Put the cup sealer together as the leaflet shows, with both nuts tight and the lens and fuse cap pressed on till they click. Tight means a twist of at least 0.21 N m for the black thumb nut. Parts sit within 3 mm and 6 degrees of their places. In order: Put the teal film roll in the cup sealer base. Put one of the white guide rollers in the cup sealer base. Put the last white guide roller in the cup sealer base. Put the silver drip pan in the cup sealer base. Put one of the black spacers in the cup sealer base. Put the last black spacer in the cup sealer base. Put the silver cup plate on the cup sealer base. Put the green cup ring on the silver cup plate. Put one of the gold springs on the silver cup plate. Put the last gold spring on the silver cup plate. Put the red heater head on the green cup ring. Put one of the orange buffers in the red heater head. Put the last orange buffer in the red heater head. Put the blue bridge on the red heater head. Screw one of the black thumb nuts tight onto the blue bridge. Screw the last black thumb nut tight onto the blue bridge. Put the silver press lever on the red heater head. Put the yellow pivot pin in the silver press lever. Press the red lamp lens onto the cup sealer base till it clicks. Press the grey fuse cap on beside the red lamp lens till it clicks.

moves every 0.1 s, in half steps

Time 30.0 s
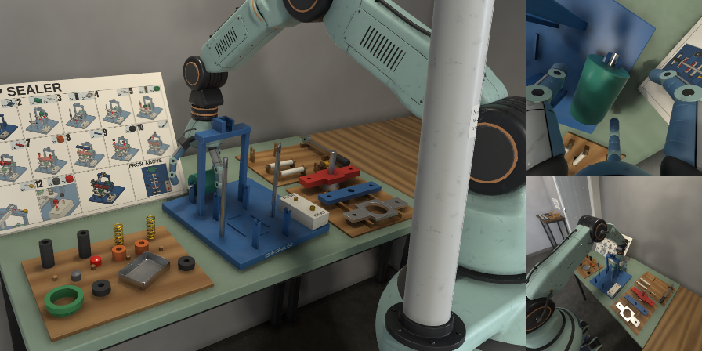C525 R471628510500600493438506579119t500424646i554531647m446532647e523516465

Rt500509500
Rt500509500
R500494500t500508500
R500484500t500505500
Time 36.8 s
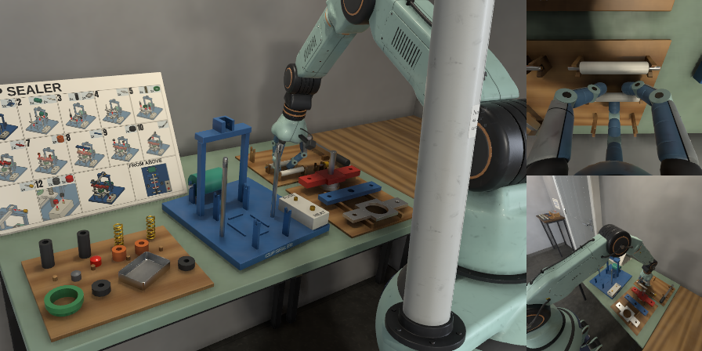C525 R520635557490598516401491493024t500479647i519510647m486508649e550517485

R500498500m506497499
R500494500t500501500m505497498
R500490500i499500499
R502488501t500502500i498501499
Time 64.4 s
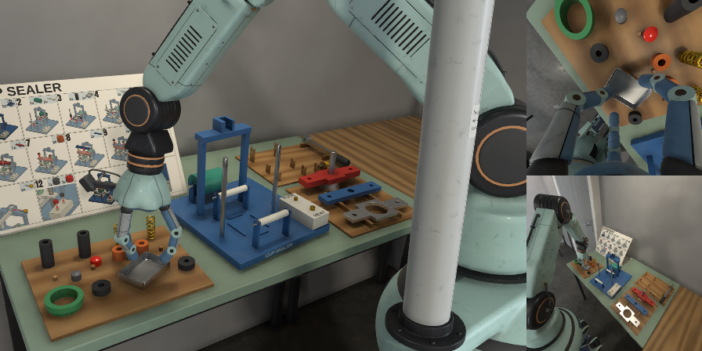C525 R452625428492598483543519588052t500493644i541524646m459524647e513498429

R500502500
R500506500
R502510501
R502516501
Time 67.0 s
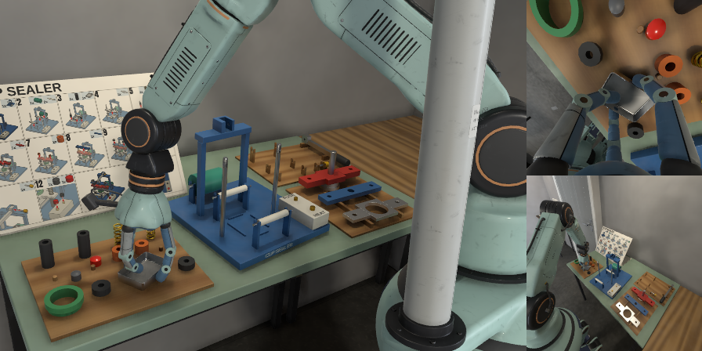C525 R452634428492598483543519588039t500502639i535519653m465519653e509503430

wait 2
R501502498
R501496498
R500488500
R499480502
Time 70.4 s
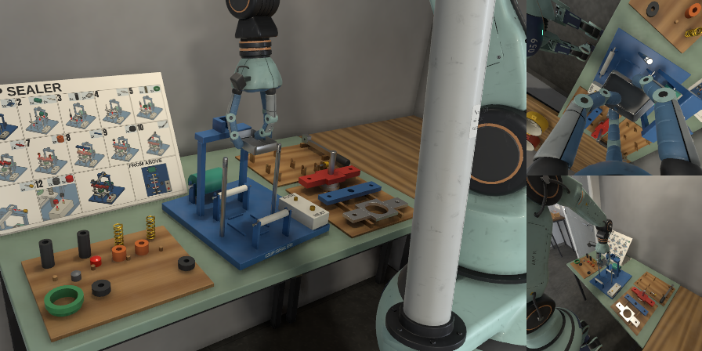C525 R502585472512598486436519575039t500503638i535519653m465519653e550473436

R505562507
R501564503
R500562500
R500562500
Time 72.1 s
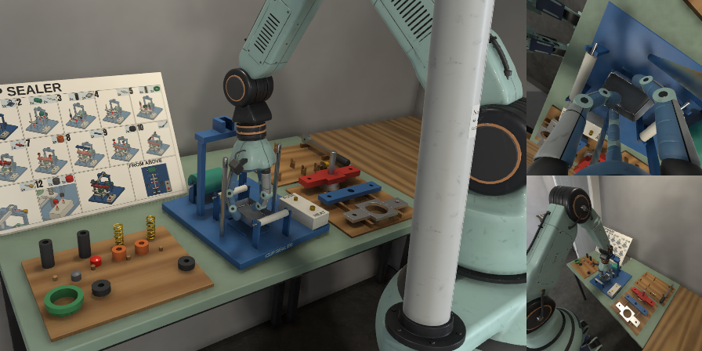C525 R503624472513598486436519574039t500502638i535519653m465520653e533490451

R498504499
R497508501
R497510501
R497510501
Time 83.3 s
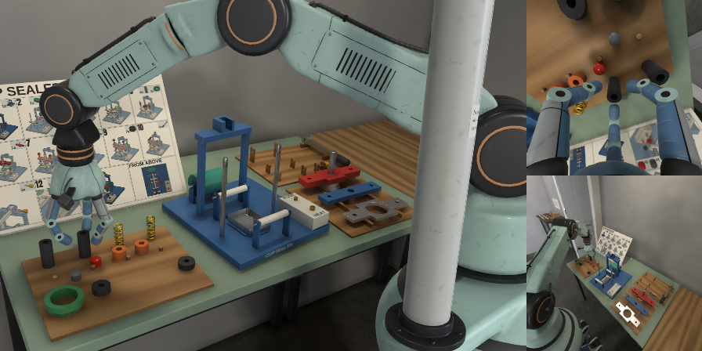C525 R423628445500600500408500540038t500473647i524513647m476514647e498523429

Rt500505500i496497500m505497500
Rt500505500i495498500m505497500
Rt500505500i495498500m505497500
Rt500505500i495498500m505497500
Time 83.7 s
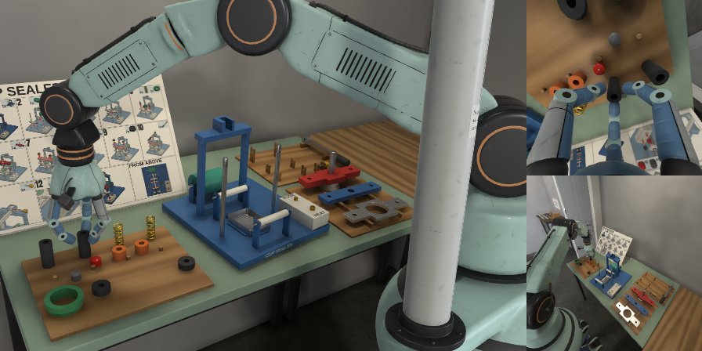C525 R423628445500600500408500540026t500479647i518511647m482510647e498523429

Rt500505500i495497500m505497500
Rt500505500i496497500m505497500
Rt500505500i495497500m505497500
Rt500501499i498499499m502498499
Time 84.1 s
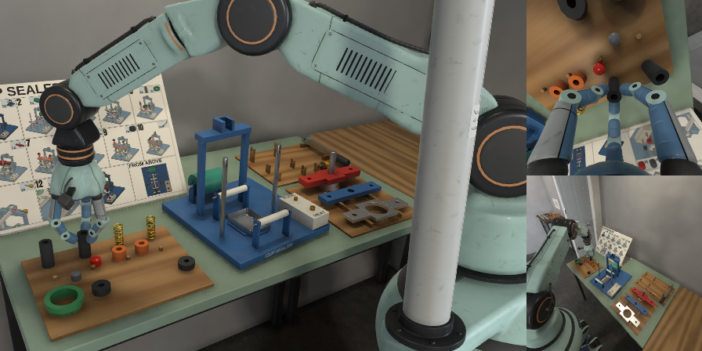C525 R423628445500600500408500540018t500483647i515509648m486508648e498523429

Rt500505497i493496496m507496496
Rt500509495i488493493m512493492
Rt500512495i486492492m515492491
Rt500511495m514492492
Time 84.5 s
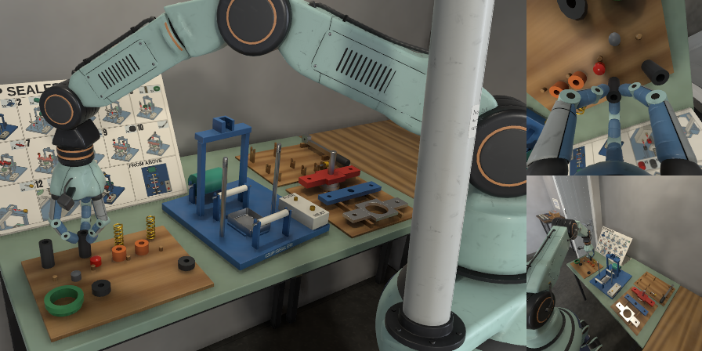C525 R423628445500600500408500540016t500484646i514508646m487508646e498523429

Rm513492493
hold
hold
R500496500
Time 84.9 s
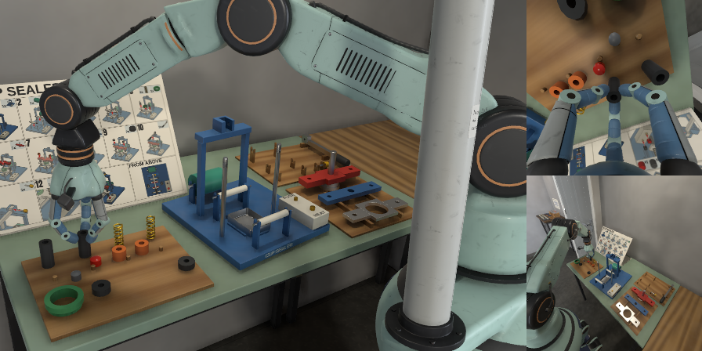C525 R423628445500600500408500540016t500484646i514508646m487508646e498523429

R500490500
R500486500
R500480500
R504468500
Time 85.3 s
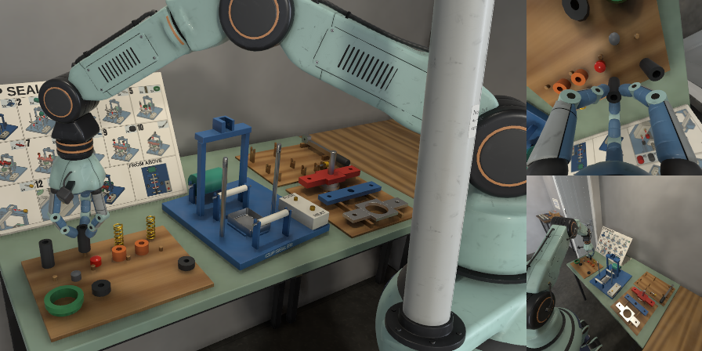C525 R423624445500600500408500540016t500484646i514508646m487508646e499522429

R509456500
R513442502
R516432503
R524426505500498500500
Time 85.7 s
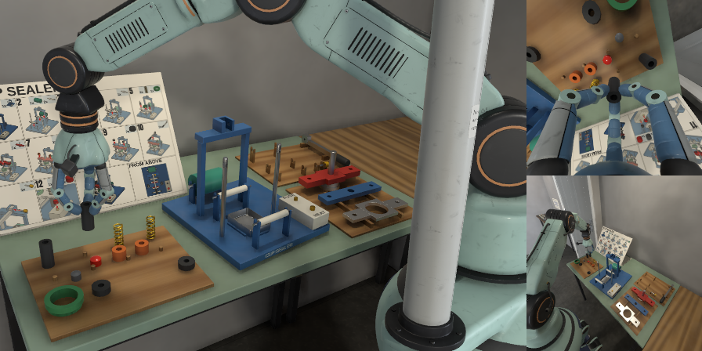C525 R426611445499600500408499540016t500484646i514508646m487508646e503512429

R532428507498496499500
R540432509499494497500
R551438509501490498500m512491493
R563444513500486500500
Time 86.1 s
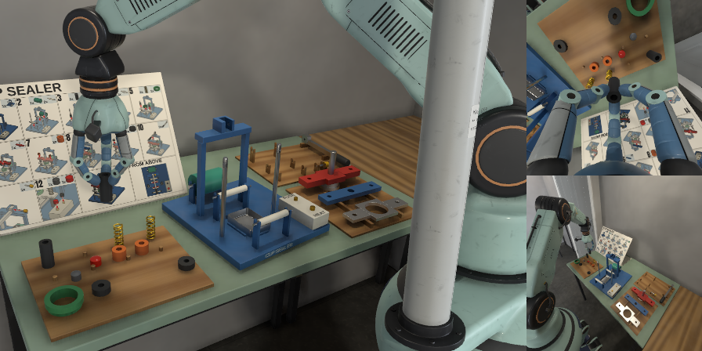C525 R436597447499600500406499534016t500484646i514508646m487508646e512499429

R570452517500484500500
R573456520499484497500
R573456520499484497500
R574454521501484498500
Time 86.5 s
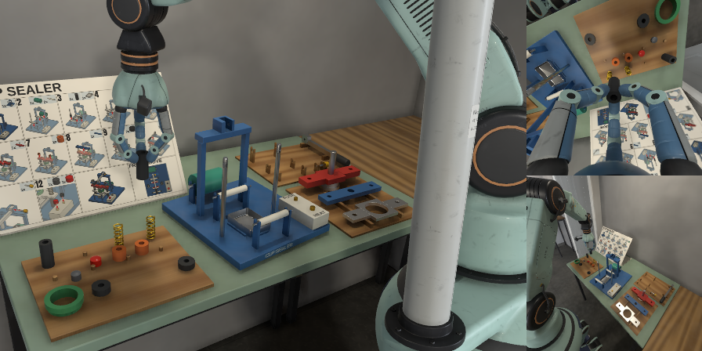C525 R452587451499600500402499522016t500484646i514508646m487507646e525486430

R573456520501482498500
R572462522499482497500
R572468522499484497500
R571476524501486498500
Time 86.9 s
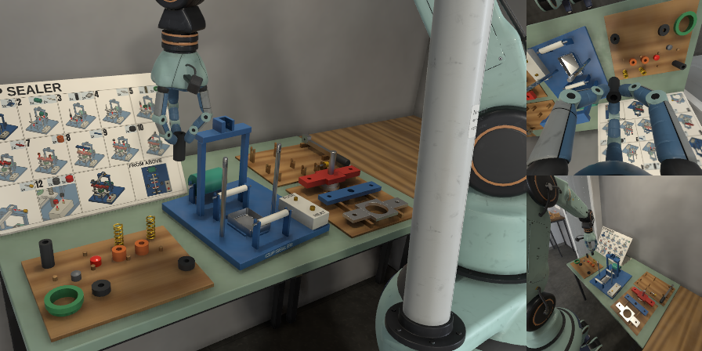C525 R468579456499600500400499509016t500484646i514508646m487507646e538476429

R568484525500486500500
R561494526498488499500
R557500526501490498500
R547504523501492498500
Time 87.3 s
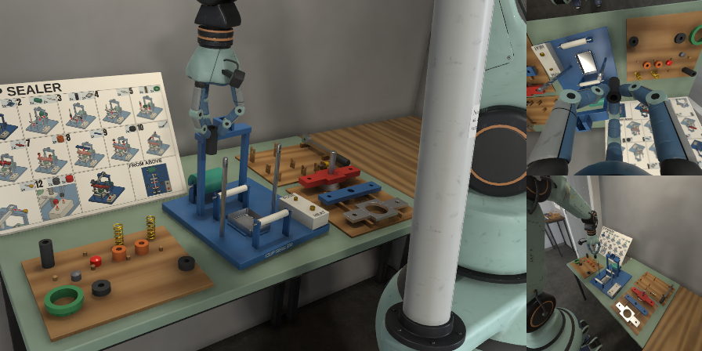C525 R481578461499600500400499501016t500484646i514508646m487507646e548471429

R538506519
R528506516501496498500
R519504511
hold
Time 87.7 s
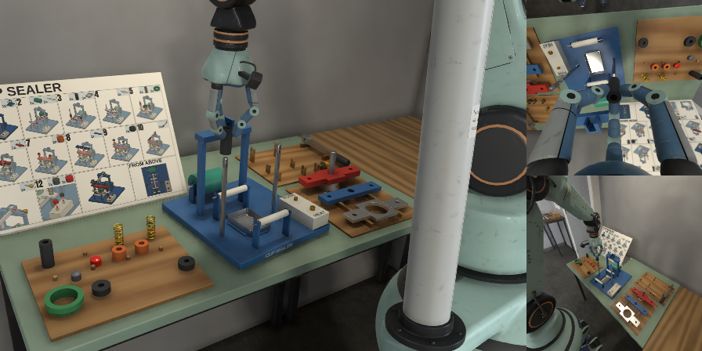C525 R486579464500600500400500498016t500484646i514508646m487507646e551470429

R502500501
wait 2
R500502500
R500504500
R500506500498500499500
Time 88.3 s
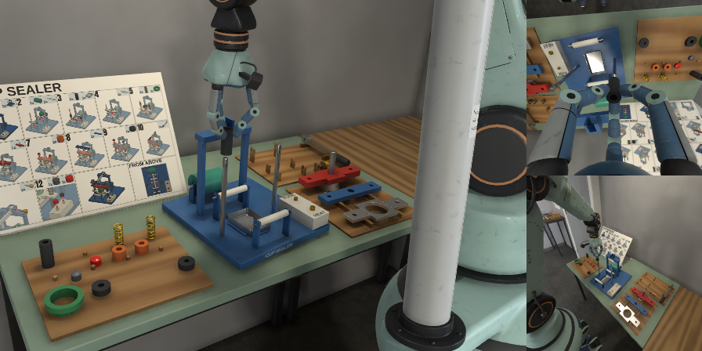C525 R486579464500600500400500498016t500484646i514508646m487507646e551470429

R500508500
R500510500
R500512500
R498512499
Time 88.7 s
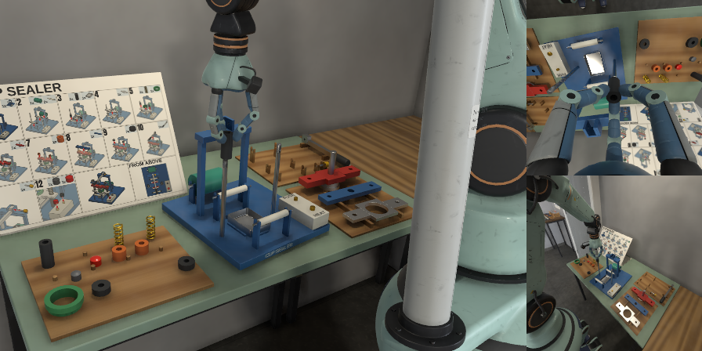C525 R487581464501600500400500498016t500484646i514508646m487507646e550471430

R498512499
R500512500
R502512501
R500510500
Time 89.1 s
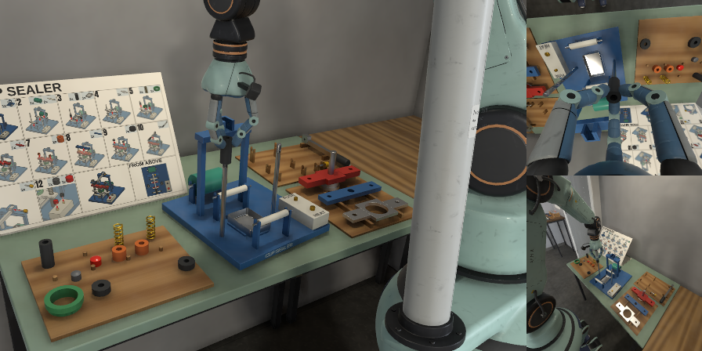C525 R486584464500600500400500498016t500484646i514508646m487507646e549472430

R500510500
R501508498
R501504498
hold
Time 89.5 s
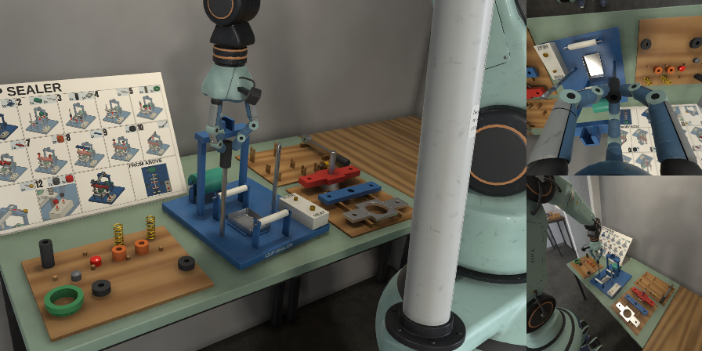C525 R486586464500600500400500498016t500484646i514508646m487507646e548472431

Rt500511495i488492494
hold
hold
R500508500
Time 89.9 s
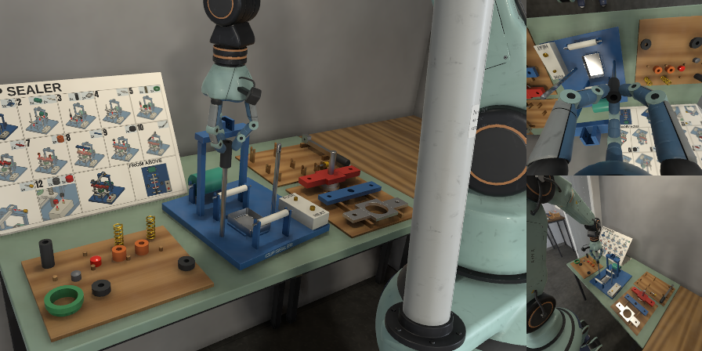C525 R486586464500600500400500498016t500484646i514508646m487507646e548472431

R500518500
R500530500
R497538501
R500544500
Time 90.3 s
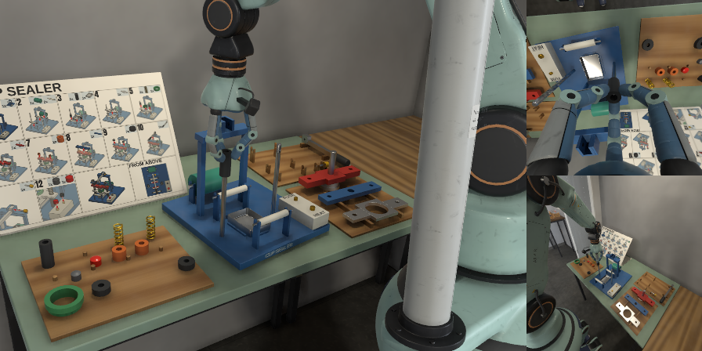C525 R486591464501600500400501498016t500484646i514508646m487507646e545474433

R500544500
R500544500
R500546500
R500546500
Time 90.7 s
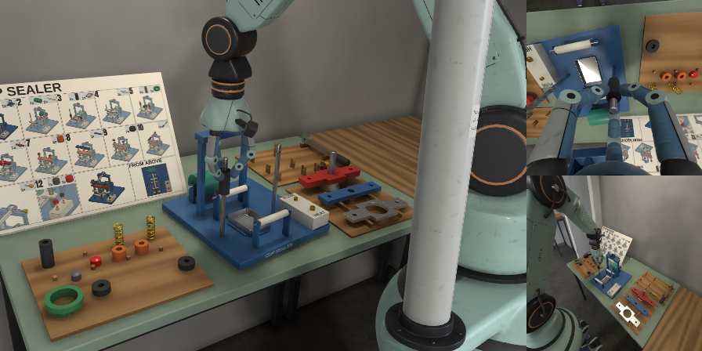C525 R486601464501600500400501498016t500484646i514508646m487507647e540477435

R500544500
R500540500
R500536500
R500528500
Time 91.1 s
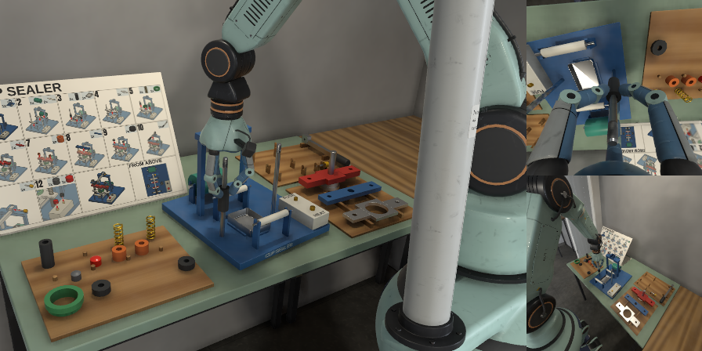C525 R486610464501600499400501498016t500484646i514508646m487507646e536481438

R500520500
R502510501
hold
hold
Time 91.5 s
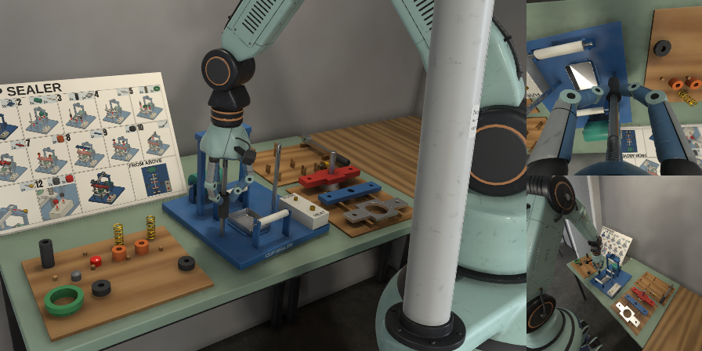C525 R486613464500600500400500498016t500484646i514508646m487507646e534483439

hold
Rt500506498i494496497m506495497
Rt500499500i499500500m501500500
Rt500498500i502501500m498501500
Rt500496500i504502500m497502500
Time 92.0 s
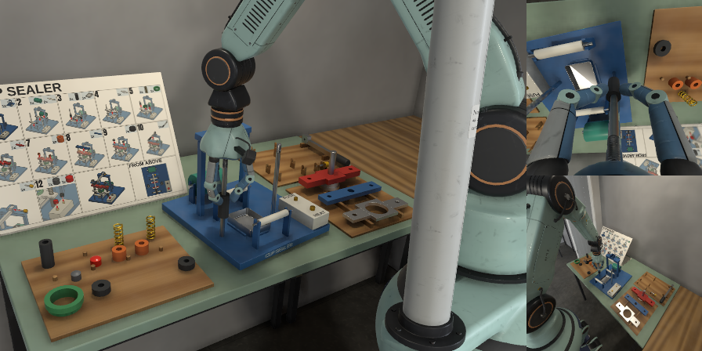C525 R486613464500600500400500498020t500481647i516509647m485508647e534483439

Rt500490499i509505499m490506499
Rt500489500i510506500m489507500
Rt500493500m491505500
Ri504503500m496502500
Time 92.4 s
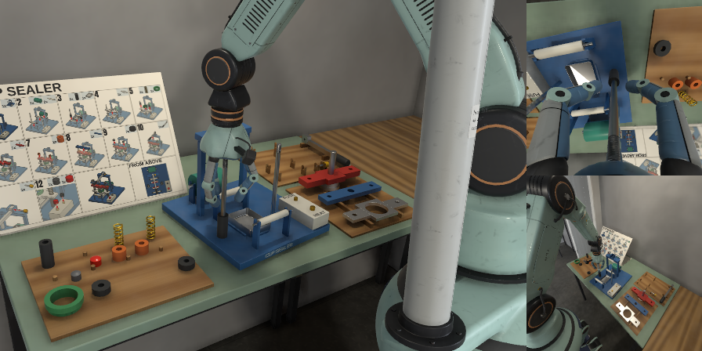C525 R486613464500600500400500498041t500471647i525514647m475514647e534483439

Ri501501500
hold
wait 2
R500492500
R500480500
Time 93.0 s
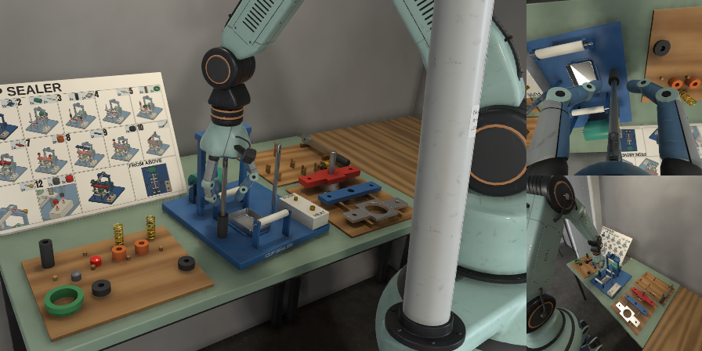C525 R486612464500600500400500498042t500471647i525515647m475514647e535482439

R501464498
R501448498
R500438500
R499432502
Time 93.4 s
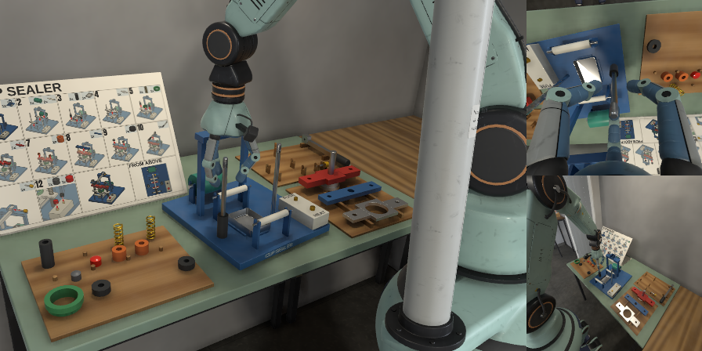C525 R486600464500600500400500498042t500471647i525515647m475514647e540478436

R499430502
R499430502
R499446502
R500476500
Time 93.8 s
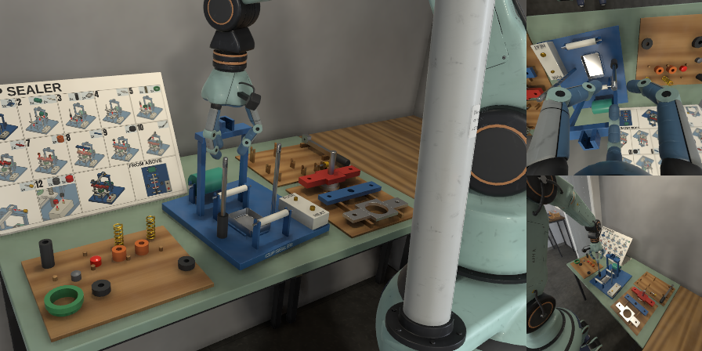C525 R486587465500600500400500498042t500471647i525515647m475514647e547473432

hold
hold
hold
R488496492
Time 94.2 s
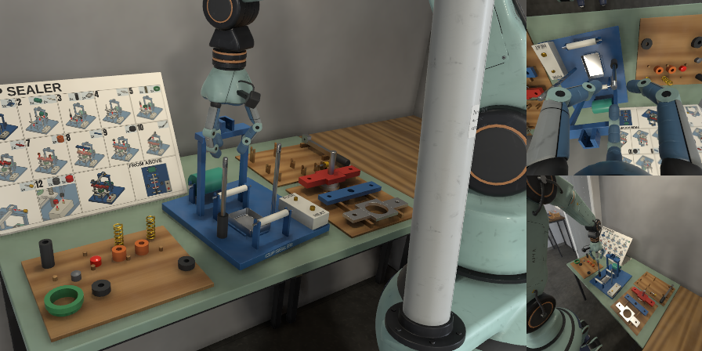C525 R486587464500600500400500498042t500471647i525515647m475514647e547473431

R473492482
R459490475
R448488470
R438494467500502500500
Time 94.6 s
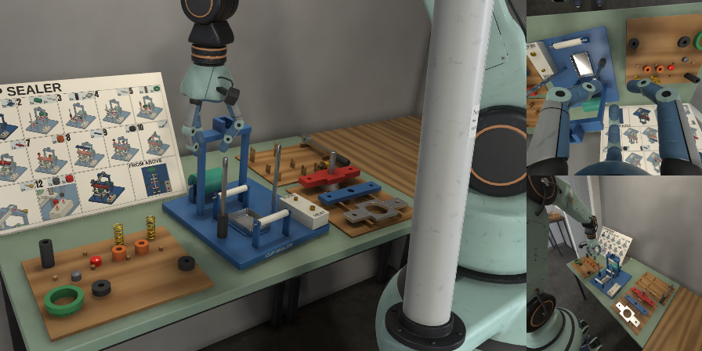C525 R476585459501600500400501499042t500471647i525515647m475514647e544474430

R432504466500506500500
R426514468499508502500
R425522472499510502500
R423526475499512502500
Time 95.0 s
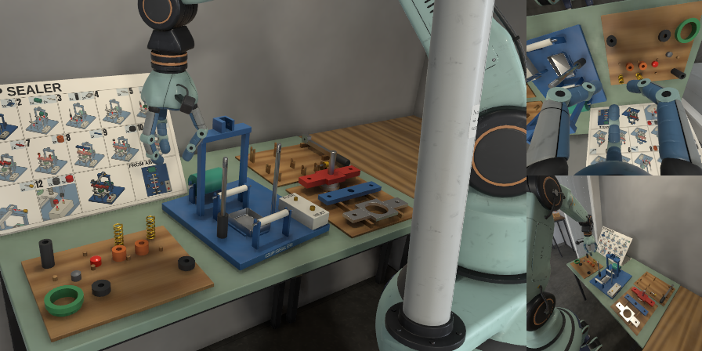C525 R462587453501600500400501504042t500471647i525515647m475514647e533480430

R422526477499512502500
R422526477501512503500
R423528475502512501500
R425530476500512500500
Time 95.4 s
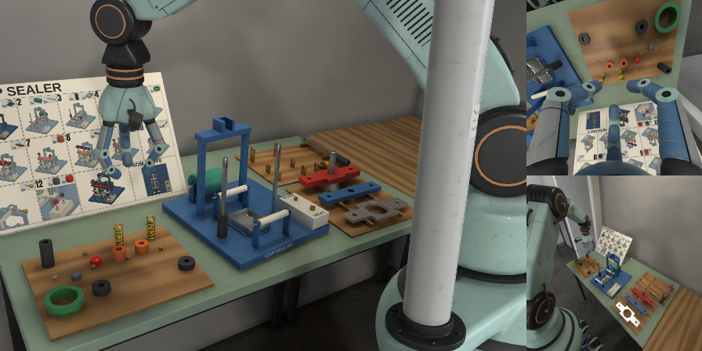C525 R443594447501600500401501515042t500471647i525515647m475514647e520490429

R424534478501510503500
R427536480501510503500
R432536480499508502500
R435538479499506502500
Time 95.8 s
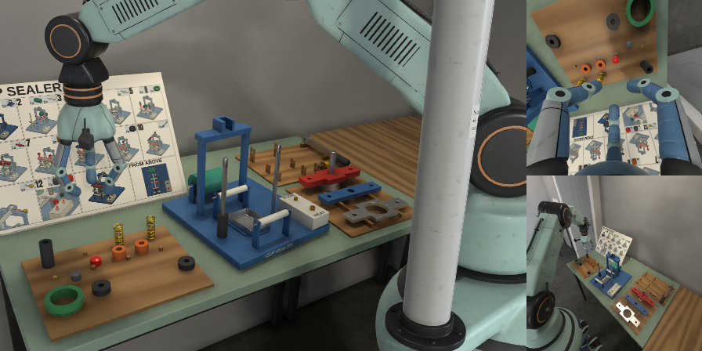C525 R428602442501600500402501521042t500471647i525515647m475514647e507504428

R439542479501506503500
R445546480
R449548482
R452552483
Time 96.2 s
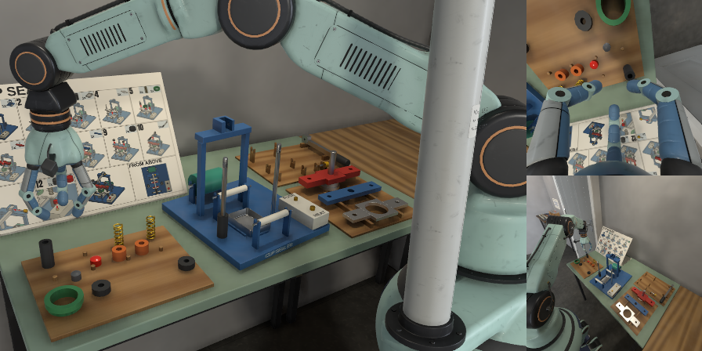C525 R416612438500600500403500523042t500471647i525515647m475514647e498520425

R457552483
R469552487
R482548491
R493542496
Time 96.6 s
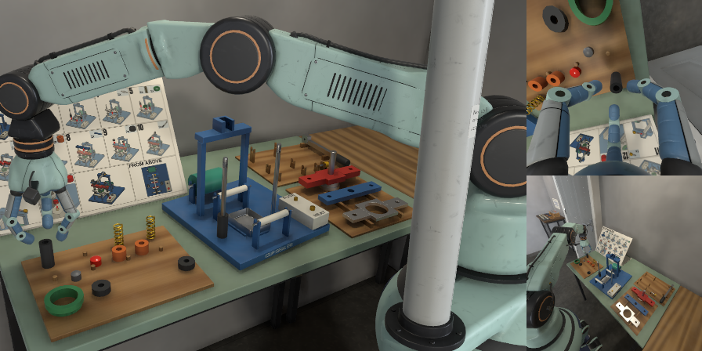C525 R410623435500600500403500523042t500471647i525515647m475514647e493535423

R496532498
R497522501
R499516502
R502508501
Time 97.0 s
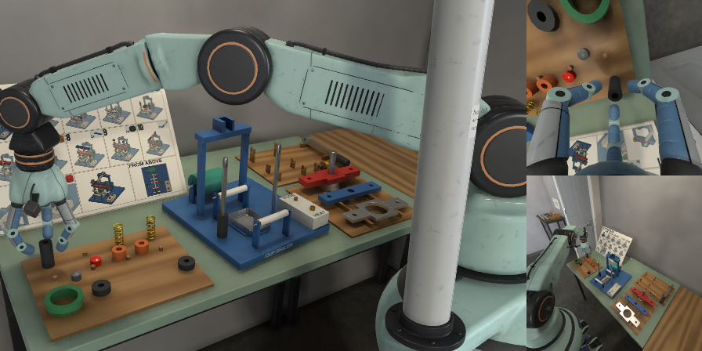C525 R410627435500600500403500523042t500471647i525515647m475514647e492539423

R500502500
hold
hold
R500500500
R500502500
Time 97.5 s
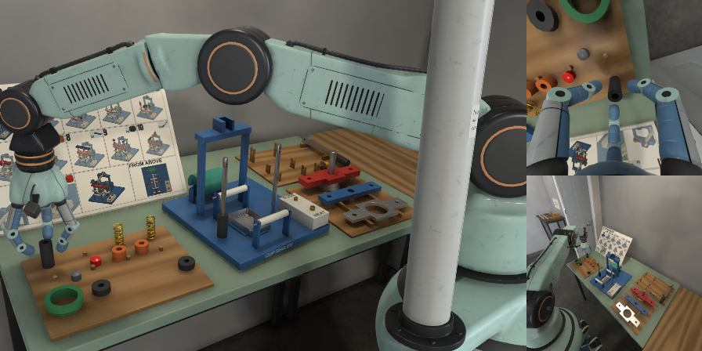C525 R410627435500600500403500523042t500471647i525515647m475514647e492539423

R498502499
R498502499
R499502497
hold
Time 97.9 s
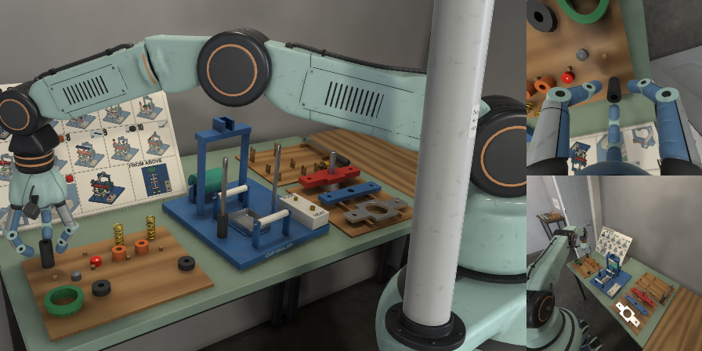C525 R409628435500600500403500523042t500471647i525515647m475514647e492540423

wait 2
Rt500505500i496498500m504498500
hold
Rt500505500i496498500m504498500
Rt500505500i496497500m504498500
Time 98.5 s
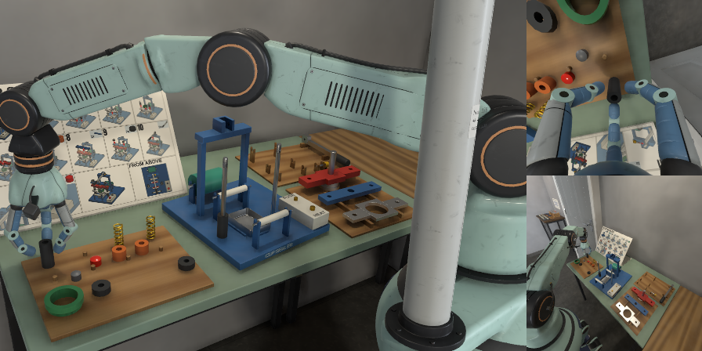C525 R409628435500600500403500523034t500476647i522513647m478513647e492540423

Rt500505500i496497500m504498500
Rt500505500i496497500m504498500
Rt500505500i496498500m504497500
Rt500505500i495498500m504497500
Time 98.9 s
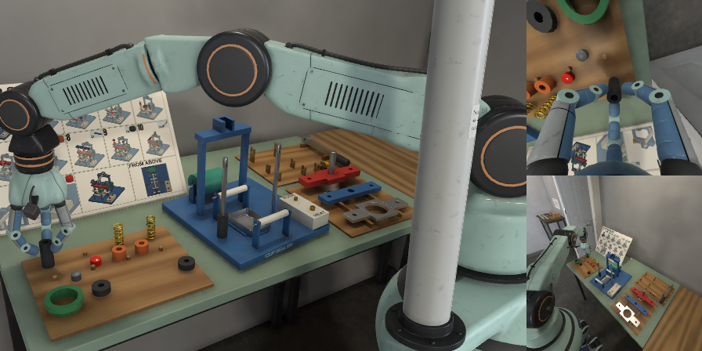C525 R409628435500600500403500523023t500482647i518510647m483510647e492540423

Rt500505500i495498500m504497500
Rt500505500i495497500m505498500
Rt500502499i497498499m503498499
Rt500506496i492495495m508495495
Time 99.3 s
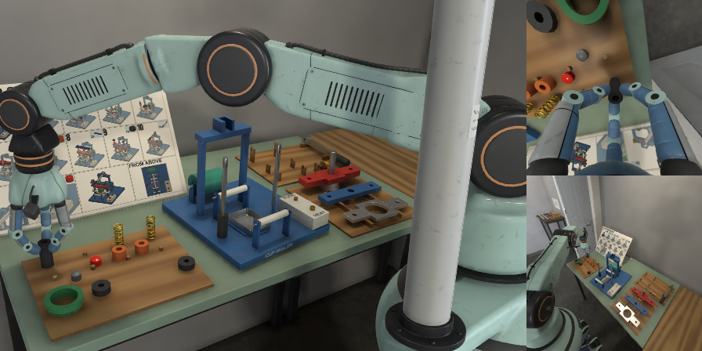C525 R409628435500600500403500523018t500485648i515509648m484509648e492540423

Rt500510494i487492492m513492492
Rt500511494i486492492m514492492
Ri487493493
R500498500
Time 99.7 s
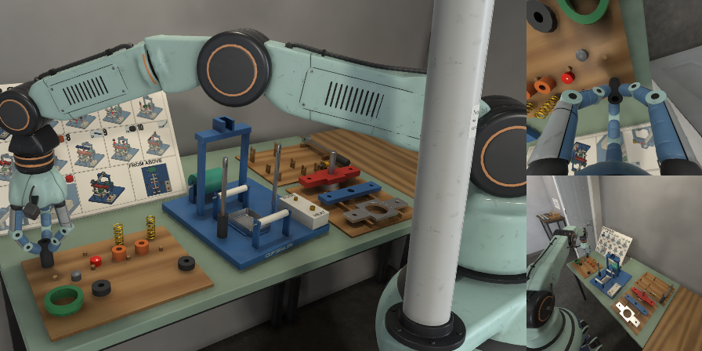C525 R409628435500600500403500523015t500486646i514508646m485508646e492540423

R498494499
R498488499
R500484500
R504476502
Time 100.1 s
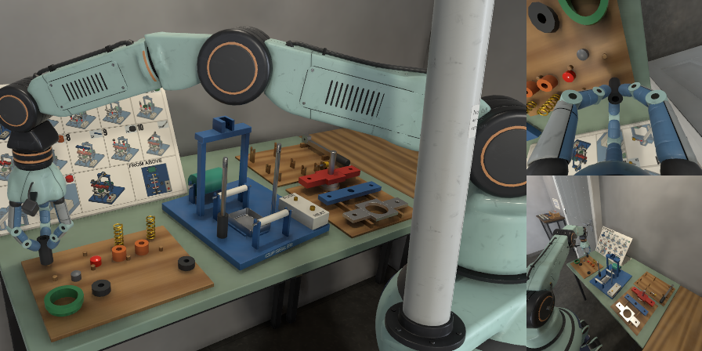C525 R409626435500600500403500523015t500486646i514508646m485508646e492539423

R511464501
R521452502
R529440501
R535434502
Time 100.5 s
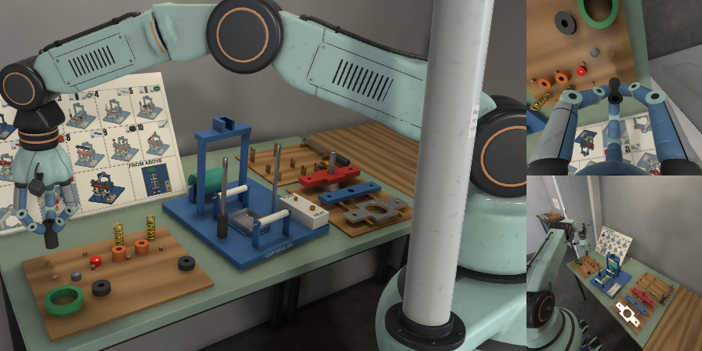C525 R413616435499600500403499523015t500486646i514508646m485508646e495526423

R537432502
R542434505
R548436510499498497500
R553442515499494497500
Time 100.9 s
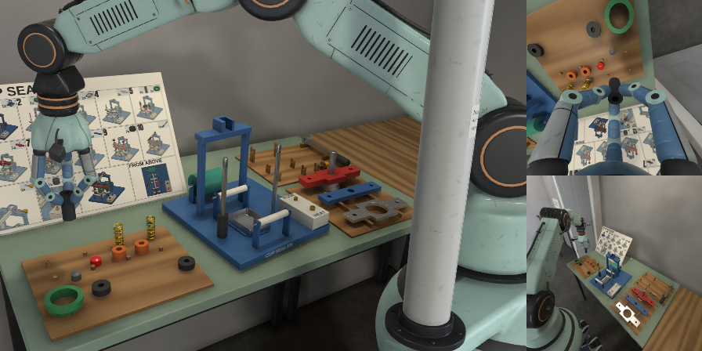C525 R423601437499600500403499523015t500486646i514508646m485508646e504509424

R558448517500492500500
R564454520500492500500
R570458525499492497500t500509496i487494493m514492492
R573462529499492497500
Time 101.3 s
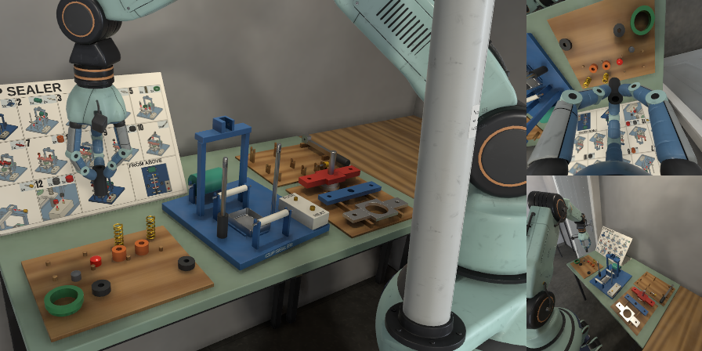C525 R436591441499600500401499517015t500486646i514508646m485508646e515494426

R570466530501490498500
R572464531501490498500
R572462531499490497500
R574462534499490497500
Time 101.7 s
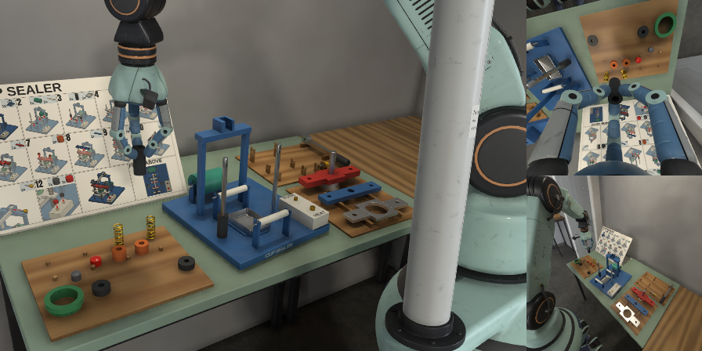C525 R452583448499600500400499509015t500486646i514508646m485508646e528483428

R574466534501490498500
R572472535500490500500
R574476541500490500500
R575484543501488498500
